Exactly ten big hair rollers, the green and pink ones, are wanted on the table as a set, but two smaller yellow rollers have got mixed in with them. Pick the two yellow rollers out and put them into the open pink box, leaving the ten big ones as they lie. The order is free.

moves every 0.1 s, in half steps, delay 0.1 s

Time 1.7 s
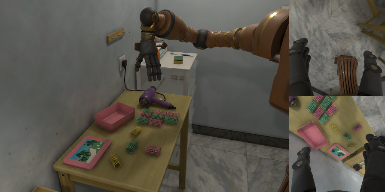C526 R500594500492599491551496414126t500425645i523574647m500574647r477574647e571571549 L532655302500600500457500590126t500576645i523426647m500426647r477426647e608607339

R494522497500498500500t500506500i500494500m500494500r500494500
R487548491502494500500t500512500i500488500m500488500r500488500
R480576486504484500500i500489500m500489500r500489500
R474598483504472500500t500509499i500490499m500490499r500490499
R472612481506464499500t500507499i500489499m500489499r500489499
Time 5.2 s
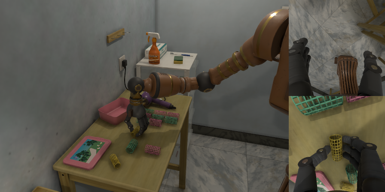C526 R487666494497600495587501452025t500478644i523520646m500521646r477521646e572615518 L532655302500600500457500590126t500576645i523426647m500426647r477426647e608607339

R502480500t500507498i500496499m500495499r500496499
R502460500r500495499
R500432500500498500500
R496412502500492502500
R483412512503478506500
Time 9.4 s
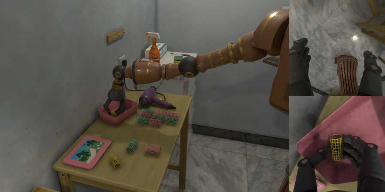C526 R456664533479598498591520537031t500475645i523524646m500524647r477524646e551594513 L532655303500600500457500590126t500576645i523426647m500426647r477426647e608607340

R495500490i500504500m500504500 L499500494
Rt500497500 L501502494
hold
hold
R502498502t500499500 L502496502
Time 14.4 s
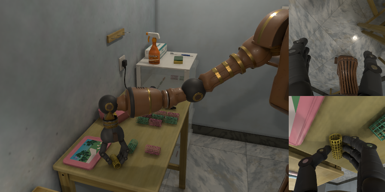C526 R467666442505598480592503540024t500479644i523520646m500520647r477520646e548603471 L532655302500600500457500590126t500576645i523426647m500426647r477426647e608607339

Rt500507498i500496499m500494498r500496499
hold
R500498502m500495499
hold
hold
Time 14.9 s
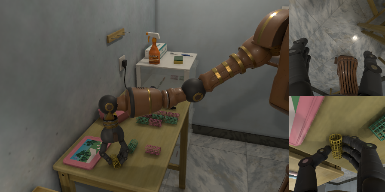C526 R467665442506598480592503540023t500479644i523519646m500520647r477519646e548604471 L532655302500600500457500590126t500576645i523426647m500426647r477426647e608607339

hold
R502480502
R500458502
R500434504
R501414510500498500500
R501414528502496500500
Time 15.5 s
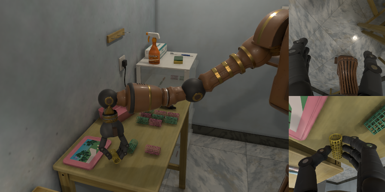C526 R467655443505598480592503540023t500479644i523519646m500520647r477519646e547603474 L532655302500600500457500590126t500576645i523426647m500426647r477426647e608607339

R501426548502494502500
R501446570502490504500
R500466591505486506500
R499482605507484505500
R500494615507482507500
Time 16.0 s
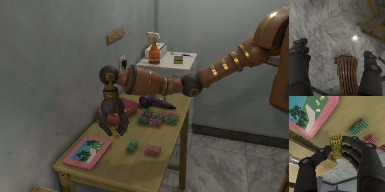C526 R467639461503599484587505548023t500479644i523519646m500520647r477519646e547602487 L532655302500600500457500590126t500576645i523426647m500426647r477426647e608607339

R500500617507480507500
R501500619509480507500
R501498619509482507500
R503498618509482507500
R503498618509480507500
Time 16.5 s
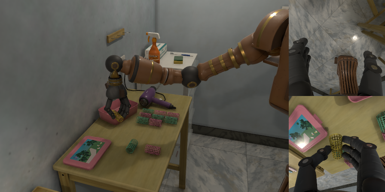C526 R467639493498600491577507564023t500479644i523519646m500520647r477519646e552600508 L532655302500600500457500590126t500576645i523426647m500426647r477426647e608607339

R501498619511480505500
R501500619511482505500
R500500617509482505500
R500506613507486505500
R501512604506490503500
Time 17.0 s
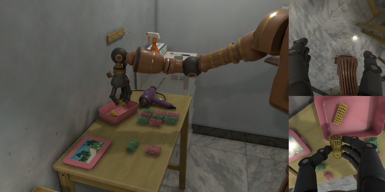C526 R467639526494600499564505577023t500479644i523519646m500520647r477519646e555593522 L532655302500600500457500590126t500576645i523426647m500426647r477426647e608607339

R502522576
R501526544
R500518516
R498506504
R500500500
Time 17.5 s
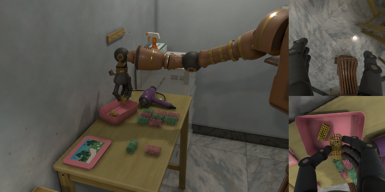C526 R467645540494600500562504579023t500479644i523519646m500520647r477519646e555591524 L532655302500600500457500590126t500576645i523426647m500426647r477426647e608607339

hold
R502502500
R502524500
R502548498500502500500
R502568498
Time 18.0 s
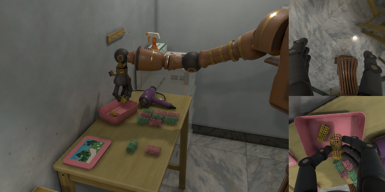C526 R467648540493600501562503579023t500479644i523519646m500520647r477519646e555593523 L532655302500600500457500590126t500576645i523426647m500426647r477426647e608607339

R502576500
R500560500
R500538500500500502500t500505499i500498500
R500516500t500502500i500499500m500499500r500499500
R502506500t500499500i500501500m500501500r500501500
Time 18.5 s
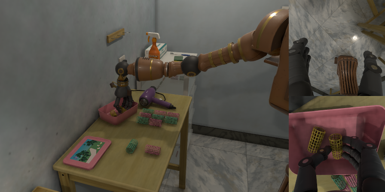C526 R467663540493600501562504578023t500479644i523520646m500520647r477519646e554595519 L532655302500600500457500590126t500576645i523426647m500426647r477426647e608607339

Rt500498500i500502500m500503500r500503500
Rt500497500i500503500m500504500r500504500
Rt500496500i500504500m500505500r500505500
Rt500494500i500505500m500506500r500506500
Ri500505500
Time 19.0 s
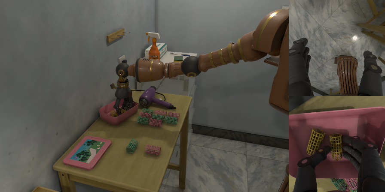C526 R468664540493600501562504578032t500475645i523523647m500524647r477524646e554595519 L532655302500600500457500590126t500576645i523426647m500426647r477426647e608607339

hold
Rr500502500
hold
hold
R500482500
R500462500
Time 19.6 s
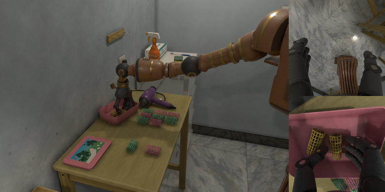C526 R468664540493600501562504578040t500471645i523528647m500528647r477528646e555595519 L532655302500600500457500590126t500576645i523426647m500426647r477426647e608607339

R502434500
R504408500t500495500i500505500m500504500r500504500
R513394495t500487500i500513500m500513500r500513500
R527394487t500480500i500520500m500519500r500519500
R546406477i500516500r500516500
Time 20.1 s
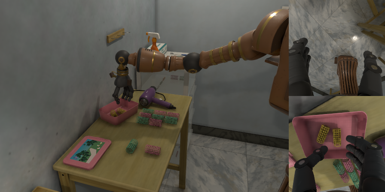C526 R469642539492600501562504578053t500464645i523535647m500535647r477535646e559591529 L532655302500600500457500590126t500576645i523426647m500426647r477426647e608607339

R561424467
R561450467r500504500
R546470475t500498500 L500498500
R525486485
hold
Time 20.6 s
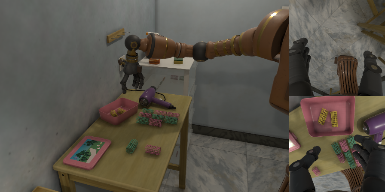C526 R483626532492600502562504578079t500451645i523548647m500547647r477548646e570583545 L532655302500600500457500590126t500576645i523426647m500426647r477426647e608607339

hold
hold
hold
hold
hold
